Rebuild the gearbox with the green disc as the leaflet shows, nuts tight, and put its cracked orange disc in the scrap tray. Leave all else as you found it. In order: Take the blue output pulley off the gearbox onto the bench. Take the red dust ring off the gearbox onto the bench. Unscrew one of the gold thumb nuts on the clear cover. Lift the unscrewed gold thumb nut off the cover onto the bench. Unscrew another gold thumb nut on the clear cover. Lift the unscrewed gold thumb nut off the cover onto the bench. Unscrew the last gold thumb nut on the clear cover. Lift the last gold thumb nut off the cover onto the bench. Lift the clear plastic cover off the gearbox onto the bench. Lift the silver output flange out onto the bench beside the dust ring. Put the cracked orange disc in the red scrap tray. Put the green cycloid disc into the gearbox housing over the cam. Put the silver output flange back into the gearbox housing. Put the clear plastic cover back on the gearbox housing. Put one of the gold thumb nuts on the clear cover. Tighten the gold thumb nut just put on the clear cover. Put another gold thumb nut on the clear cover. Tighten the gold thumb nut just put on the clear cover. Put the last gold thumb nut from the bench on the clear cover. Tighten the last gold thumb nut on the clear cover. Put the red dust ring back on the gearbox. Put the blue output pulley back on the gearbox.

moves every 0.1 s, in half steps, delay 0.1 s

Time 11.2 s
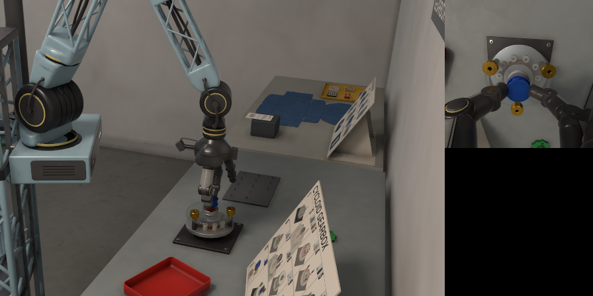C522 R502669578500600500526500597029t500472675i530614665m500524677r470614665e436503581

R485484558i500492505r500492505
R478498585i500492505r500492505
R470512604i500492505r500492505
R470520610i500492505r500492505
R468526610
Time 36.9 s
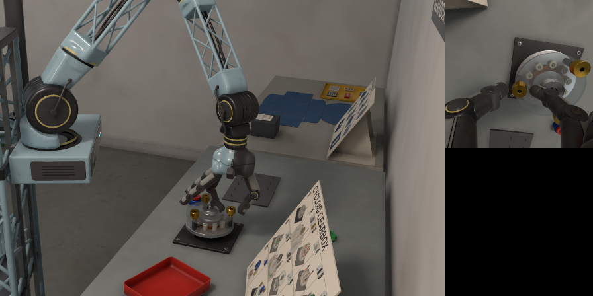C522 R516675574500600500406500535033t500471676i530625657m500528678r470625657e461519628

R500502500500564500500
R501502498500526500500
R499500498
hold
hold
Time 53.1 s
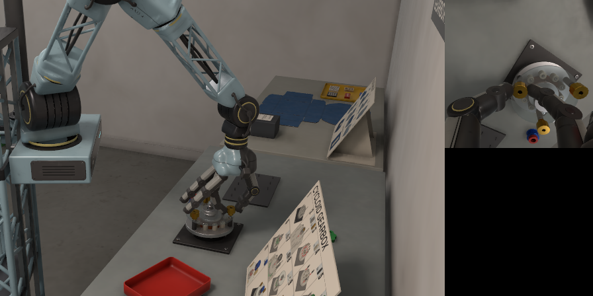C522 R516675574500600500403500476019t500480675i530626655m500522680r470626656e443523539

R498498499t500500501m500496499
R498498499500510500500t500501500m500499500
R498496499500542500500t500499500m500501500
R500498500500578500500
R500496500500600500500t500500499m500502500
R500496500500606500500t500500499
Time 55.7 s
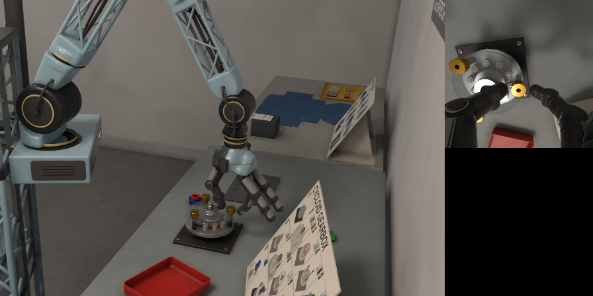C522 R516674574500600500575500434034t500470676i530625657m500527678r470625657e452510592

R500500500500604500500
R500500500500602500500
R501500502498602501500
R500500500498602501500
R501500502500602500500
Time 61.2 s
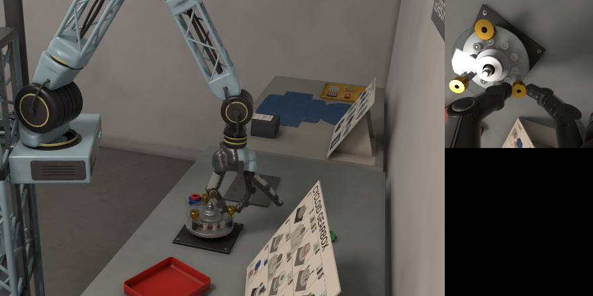C522 R516674574500600499585500552019t500477678i530626656m500520680r470626656e449510578

R499502498500398500500t500509496
R502502499500398500500
R500500500500398500500
R500500500500398500500t500500499
R500502500500396500500e491514446
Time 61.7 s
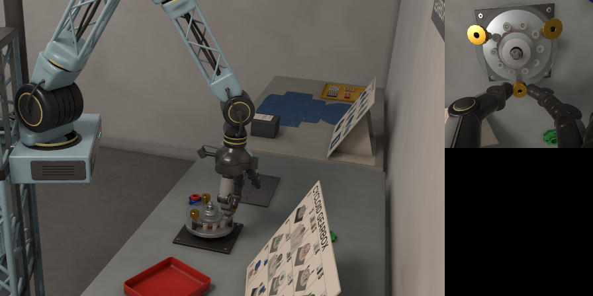C522 R516674574500600500521500598019t500480676i530626656m500522680r470626656e447512567

R500502500500396500500
R499500498500398500500
R500500500500398500500t500505498
R502500499500398500500t500507498
R501500498500398500500
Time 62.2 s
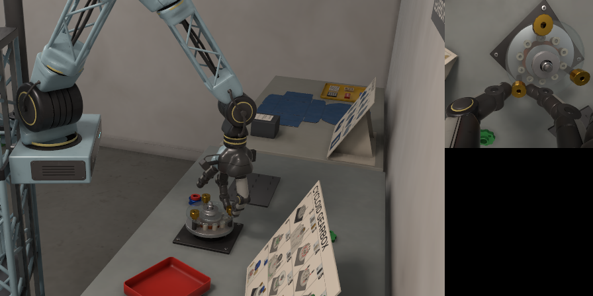C522 R516675574500600500435500576020t500477676i530626656m500520680r470626656e445516554

R499500498500398500500
R500500500500398500500
R500500500500398500500
R500498500500404500500
R500488500500438500500
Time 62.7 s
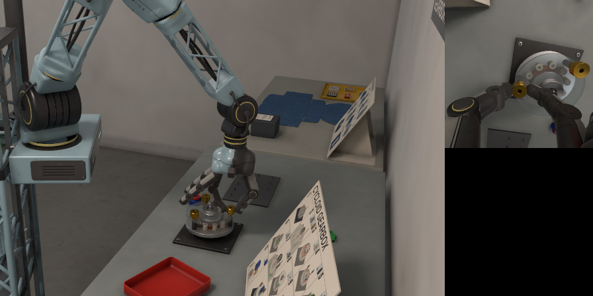C522 R516674574500600500401500488019t500478676i530626656m500521680r470626656e443521541

R500478500500474500500
R501470502t500501500
R498468501t500502500e478496489
R500478500t500503499e484502486
Rt500505499
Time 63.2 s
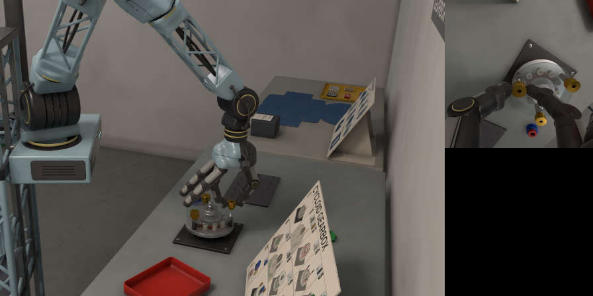C522 R516668574500600500403500476020t500477677i530626656m500520680r470626656e438521538

Rt500507498
Rt500509497
hold
R502492501500506500500i500496503m500484494r500496503
R508480508500514500500t500513495i500493506m500472488r500493506
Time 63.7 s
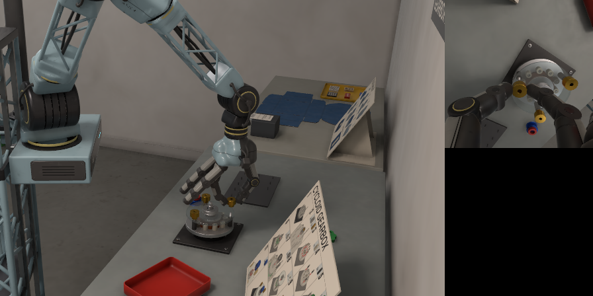C522 R516668574500600500403500477019t500479676i530626656m500521680r470626656e438521538

R520480521500532500500t500519492i500493506m500464482r500493506
R535492536500558500500i500492506r500492506
R548508547500576500500i500492506m500466483r500492506
R554518552500584500500i500492506r500492506
R554522552500588500500i500492505r500492505
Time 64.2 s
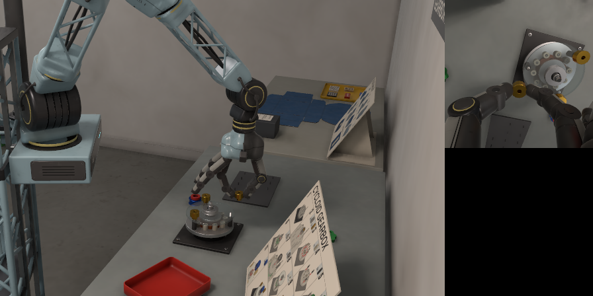C522 R524666581500600500402500521017t500479676i530614665m500520679r470614665e447519549

R556524553500590500500i500492505r500492505
R557522555500590500500i500492505r500492505
R557522555499590498500i500492505r500492505
R556522553499592498500i500492505r500492505
R557524555499592498500i500492504r500492504
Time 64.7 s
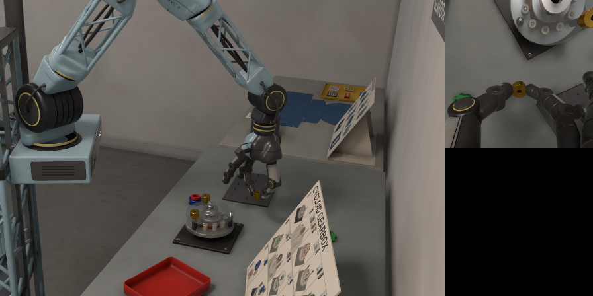C522 R538673595500600500446500584017t500479676i530603673m500520679r470603673e463523565

R555524555500592500500
R555524555500592500500
R557524557500594500500i500498501r500498501e550526569
R559526556499596498500e549530572
R559526556498594499500e545530573
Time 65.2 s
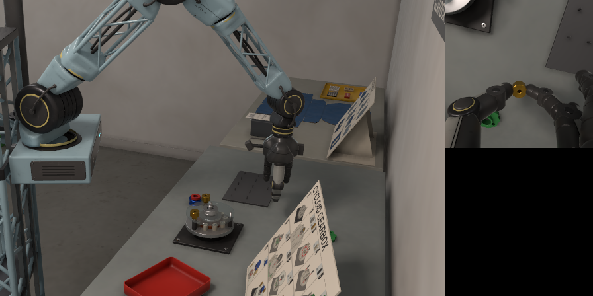C522 R552679609499600500525500597017t500479676i530596676m500520679r470596676e476529583

R554522554499588498500e538530570
R548518547499578498500
R534516534500560500500
R523510525500540500500
R511506511499522498500
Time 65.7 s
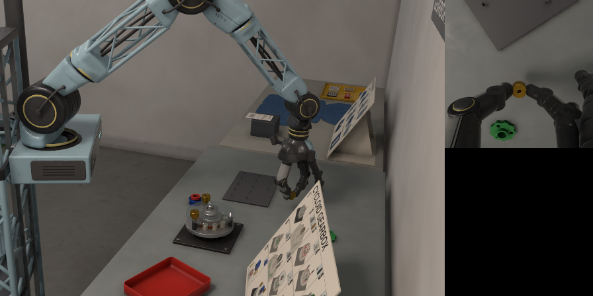C522 R564684620499600500580501560017t500479676i530595676m500520679r470595676e484536597

hold
R500498500
hold
hold
R500512500
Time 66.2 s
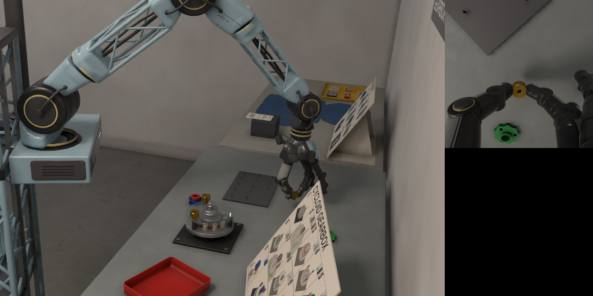C522 R565685621500600499584500555017t500479676i530595676m500520679r470595676e484536598

R499526498
R499536498
R498534501
R498530501502500499500
R500524500
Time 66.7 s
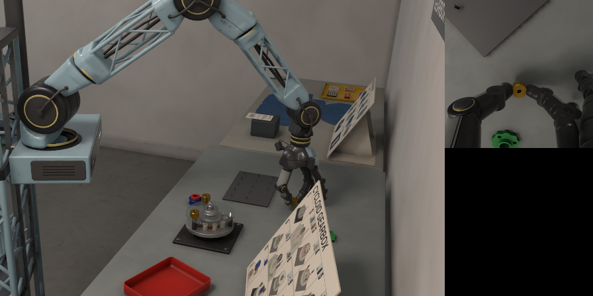C522 R565691621500600499584500555017t500479676i530595676m500520679r470595676e487540599

hold
hold
R498500501
hold
R500500500
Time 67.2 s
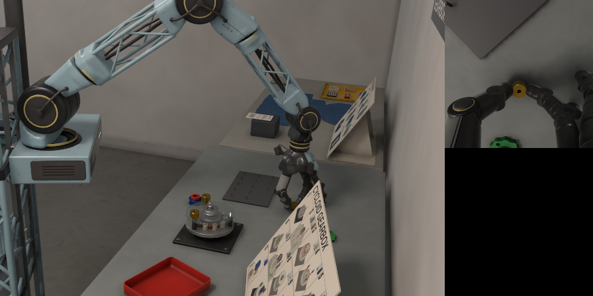C522 R565694621500600500584500555017t500479676i530595676m500520679r470595676e488541598

Rt500510496m500482493
Rt500501500m500499500
Rt500499500m500501500
hold
Rt500499500m500500499
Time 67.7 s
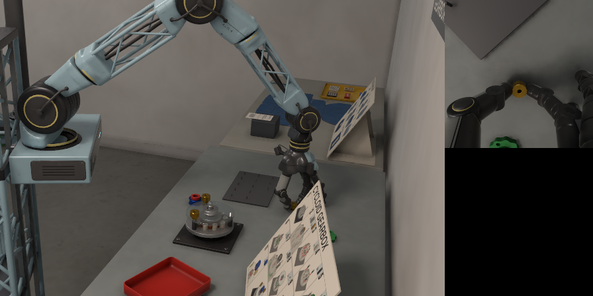C522 R565694621500600500584500555021t500478676i530595676m500522680r470595676e488541598

hold
Rt500495499i500502499m500504499r500502499
Rt500491499i500515492m500508499r500515492
Rt500491499i500522487m500507499r500517491
Rt500496500i500522486m500503499r500516490
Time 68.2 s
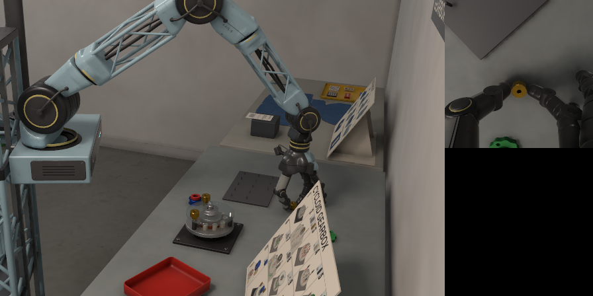C522 R565694621500600500584500555031t500472676i530603673m500527679r470603673e488541598

Rt500501500i500514489r500514490
Rt500502500i500509493m500499500r500512491
Ri500505495m500499500r500510492
Ri500504497
Rr500503497
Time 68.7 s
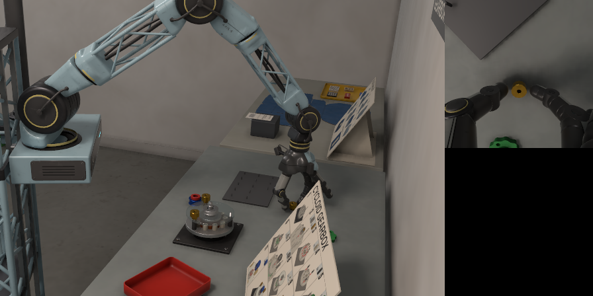C522 R565694621500600500584500555034t500471676i530623658m500528678r470622659e488541598

Ri500504496
Ri500503497
hold
R500490500i500503497
R500474500
R495454497500508500500
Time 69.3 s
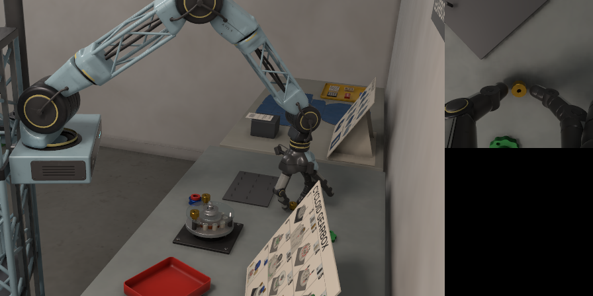C522 R565692621500600500584500555034t500471676i530622659m500528678r470625657e487540598

R488442495500520500500
R475442490500544500500
R460454484500572500500
R450468476501590502500
R446476476501598502500
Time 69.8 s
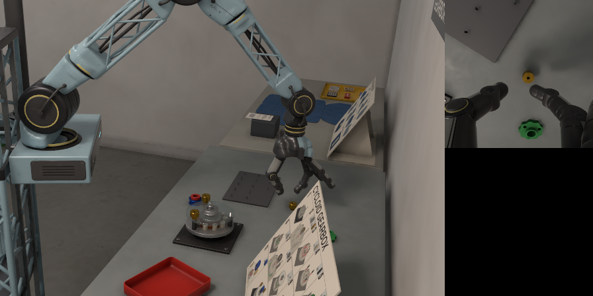C522 R558680618501600500599499512034t500471676i530622659m500528678r470625657e477528602

R446482476499598502500
R446482478499598502500
R446482478500598500500
R446484476500600500500
R443484474499600502500
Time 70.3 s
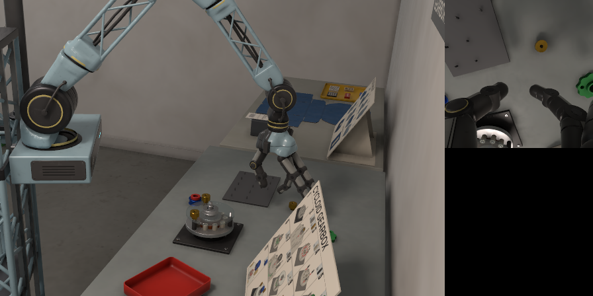C522 R542675611501600500566500425034t500471676i530622659m500528678r470625657e466520611

R446484478499598502500
R446484478501598502500
R446482476500598500500
R445482474498598501500
R446482476499598502500
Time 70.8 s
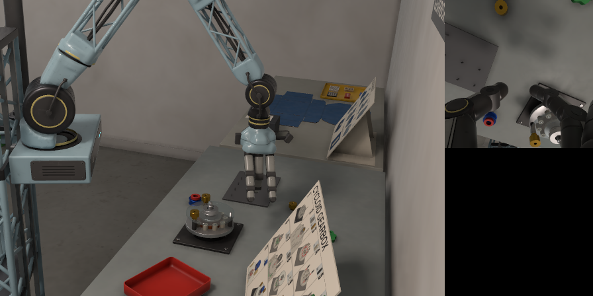C522 R530671606501600500494500400034t500471676i530622659m500528678r470625657e455513618

R446484478501598502500
R446484476500598500500
R446484476498598501500
R446482478499598502500
R446484478499598502500e464484518
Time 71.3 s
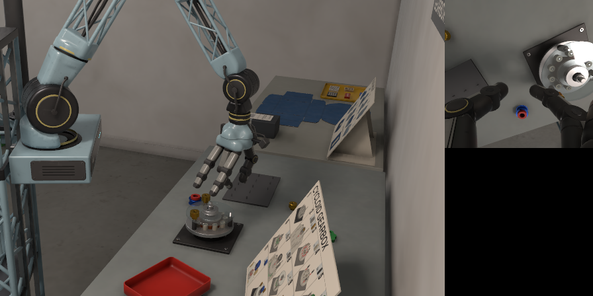C522 R516666600501600500420501441034t500471676i530622659m500528678r470625657e445509624

R446484476501598502500
R446484476501600502500
R446486476499600502500
R449498479499592502500e478500539
R453518480499582502500e501518564
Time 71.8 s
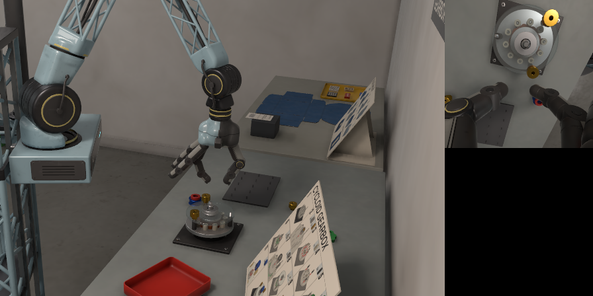C522 R501664593500600501404500530034t500471676i530622659m500528678r470625657e436505629

R467538484499560502500e529536575
R483550492498532501500e547544564
R495550497500510500500e549538541
R499542498
R502528499
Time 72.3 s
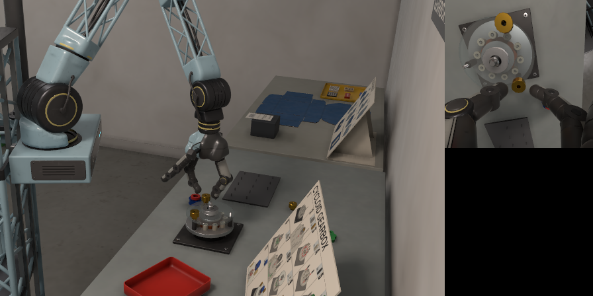C522 R498675592500600500413500549034t500471676i530622659m500528678r470625657e446514641

R500512500
hold
hold
hold
Rt500509500i500504496m500495501r500502499
hold
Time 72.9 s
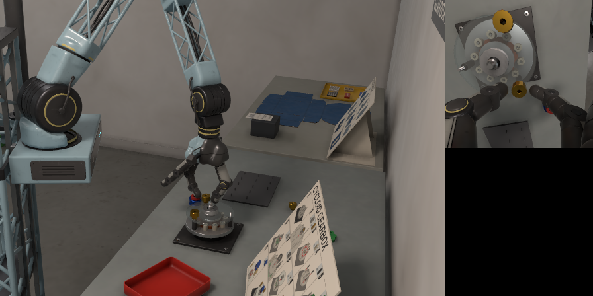C522 R498675592500600500413500549033t500471676i530622659m500527678r470625657e447515641

Rm500495501
Rm500493500r500501499
Rt500505500m500493499
Rt500507500m500492499r500503497
Rt500509499m500491498r500502498
Rt500510498
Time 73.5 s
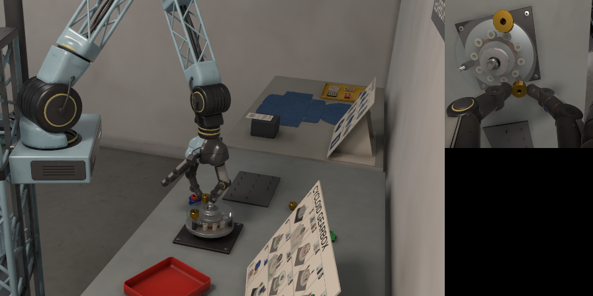C522 R498675592500600500413500549020t500479677i530622659m500522680r470627655e447515641

Rt500511496
Rt500511495
Rt500510494
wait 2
R498500501500458500500
R498500501500416500500
R498498501500394500500
